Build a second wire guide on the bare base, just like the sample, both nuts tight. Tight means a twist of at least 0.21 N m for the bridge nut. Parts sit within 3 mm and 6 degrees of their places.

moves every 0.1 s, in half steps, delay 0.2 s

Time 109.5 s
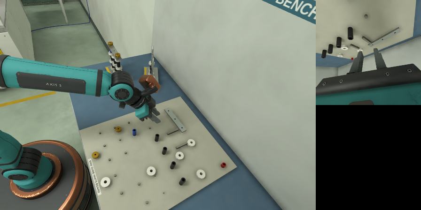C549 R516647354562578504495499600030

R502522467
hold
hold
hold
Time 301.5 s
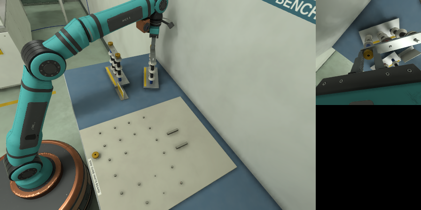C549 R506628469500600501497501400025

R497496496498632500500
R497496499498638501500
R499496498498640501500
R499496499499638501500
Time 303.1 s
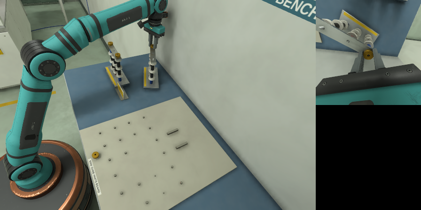C549 R505628468500600500426500567025

hold
hold
hold
R501496499500458500510
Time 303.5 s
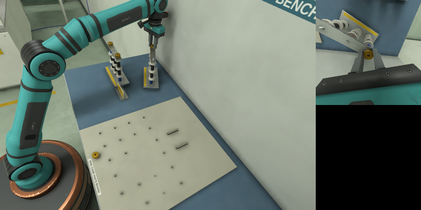C549 R505628468500600500426500567025

R501496499500416500509
R502496499500380500500
R499496498500368500500
R498496496500364500500
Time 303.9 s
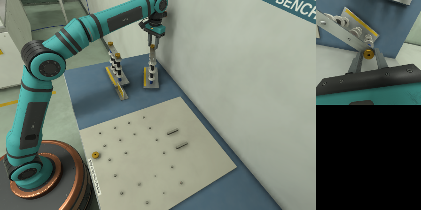C549 R506628468500600500416500554034

R498498498500364500500
R498498498500362500500
R498498500500362500500
R498496499500362500500
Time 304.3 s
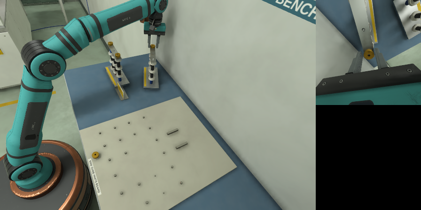C549 R506627468500600500403500474034

R498496499500362500500
R499496499500362500500
R499498498500370500500
R499498498500404500500
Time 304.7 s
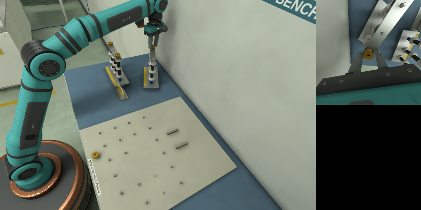C549 R506627468500600500440500420034

R498498499498444501466
R498498498
R498498498500500500500
R498498496500542500500
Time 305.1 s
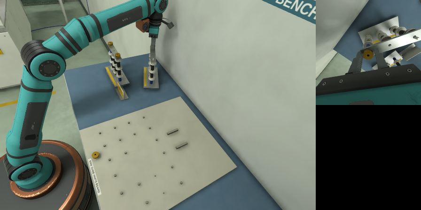C549 R506627468500600500494500400030

R498498496500584500500
R498498496500618500500
R497498496500632500500
R499498496500638500500
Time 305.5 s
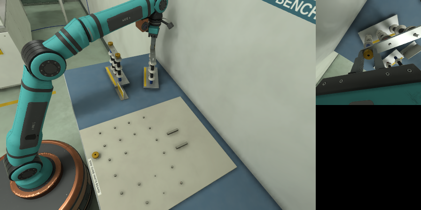C549 R506627468500600500480500402025

R499498498500638500500
R499496499500640500500
R500496497500640500500
R499496497500638500500
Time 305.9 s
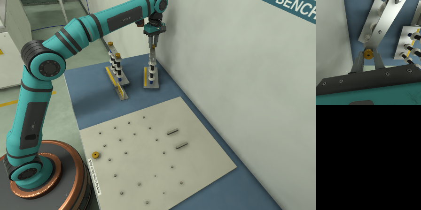C549 R506627468500600500415500448025

R501496498500638500500
R500496498500638500500
R500496498500632500500
R499496498500598500500
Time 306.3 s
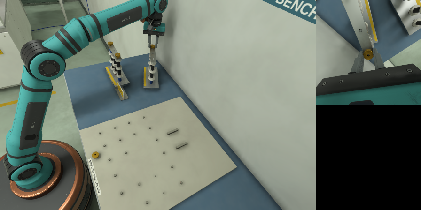C549 R506628468500600500401500512025

hold
hold
hold
hold
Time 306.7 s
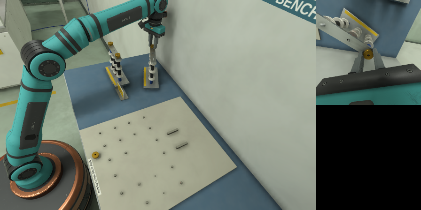C549 R506628468500600500424500565025

hold
R499498499
hold
hold
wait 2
